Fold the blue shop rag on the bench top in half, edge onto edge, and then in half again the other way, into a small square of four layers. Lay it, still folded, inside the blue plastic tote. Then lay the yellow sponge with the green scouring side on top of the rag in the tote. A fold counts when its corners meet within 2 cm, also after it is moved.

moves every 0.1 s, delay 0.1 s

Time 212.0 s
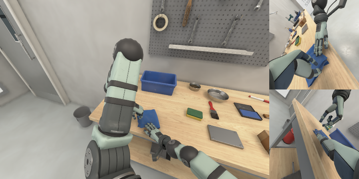C537 R529657330487597520467477591025t546587563i523621581m503629585r485623580e577588242 L507635353495600500400495501005t512473605i513448605m505463562r492466556e498529328

L500493535500496494500
L501492534501496493500
Rm500498503 L501492530501497494500
L501495518500498496500
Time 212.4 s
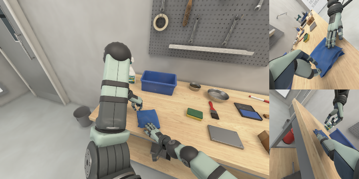C537 R530657330487597520467477591025t546587563i523621581m503629585r485623580e577587241 L508632368505600500400505496005t512473605i513448605m505463562r492466556e489533333

L500498505
Rm500497503
hold
Rm500497503
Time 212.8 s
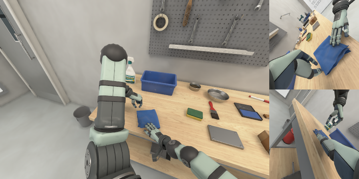C537 R530657330487597520467477591025t546587563i523621581m503629585r485623580e577588241 L508631372507600500400507495005t512473605i513448605m505463562r492466556e486534334

Lt500501500i499499500
L503502500501503500500t500505500i499495500
L507505502500508499500t500506500i499494500
L510506503500512499500i500495500
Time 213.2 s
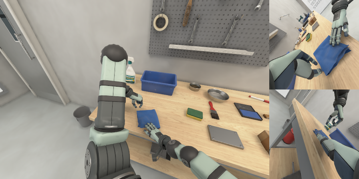C537 R530657330487597520467477592025t546587563i523621581m503629585r485623580e577588241 L509632372507600500400507498009t512476605i513446605m505463562r492466556e486535335

Rm501497504 L510507503500512499500
L511506503500512498500
L511506503500512498500
L510506503500512499500
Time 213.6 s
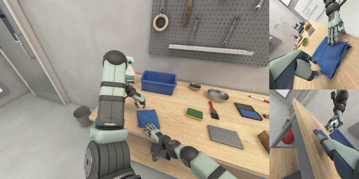C537 R530657330487597520467477592025t546587563i523621581m504629586r485623580e577588241 L514635374510600498402510517014t512479604i513442605m505463562r492466556e485541339

Rm500497503 L510507503500512499500
L510507503500511498500
L509508502500511498500
Rm500497503 L506510501500508499500
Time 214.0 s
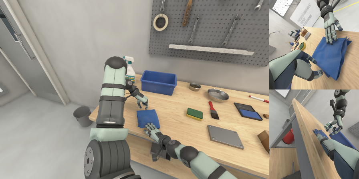C537 R530657330487597520467477592025t546587563i523621581m504629586r485623580e577588241 L518638376511599497406511532014t512479604i513442605m505463562r492466556e485548343

L503512500
L501509499
L500503498
L499500498
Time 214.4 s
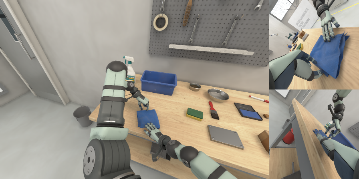C537 R529657330487597520467477592025t546587563i523621581m504629585r485623580e577588241 L520643376511599496409512539014t512479604i513442605m505463562r492466556e485553346

Rm501496503
hold
L499502499500498500500
Rm500497504 L498505499499496499500
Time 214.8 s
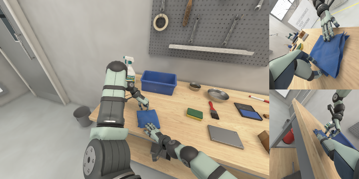C537 R530657330487597520467477592025t546587563i523621581m504628585r485623580e577587241 L520643376511599496408512538014t512479604i513442605m505463562r492466556e485553346

Rm500496505 L497507499
L498507498
Rm500497504 L499504498501499500500
Li500499500
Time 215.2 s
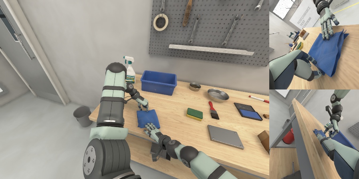C537 R530657330487597520467477592025t546587563i523621581m504628586r485623580e577588241 L519646376513599495407513535014t512479604i513442605m505463562r492466556e484555347

L501503498500499501500t501504500i500497500
L502503499500497502500t502502500i500499500
L502503499501496502500t502506500i500496500
L502502498501496502500t502504501i500499500
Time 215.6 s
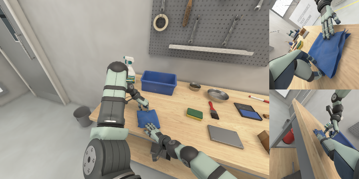C537 R530657330487597520467477592025t546587563i523621581m504629586r485623580e577588241 L520646377511599497406511532017t512481604i513440605m505463562r492466556e486554347

L502502498500497501500t501507501i499495500
L502502498499497501500t502508501i500496500
Lt502508500
Li500498500
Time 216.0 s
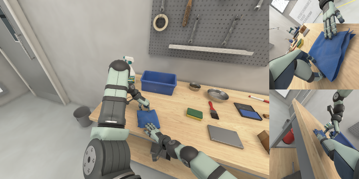C537 R530657330487597520467477591025t546587563i523621581m504629586r485623580e577588242 L521646377508600498404509528024t512486604i513436605m505463562r492466556e488552346

hold
hold
L499503499501500503500
L500503498502500506500t502504501
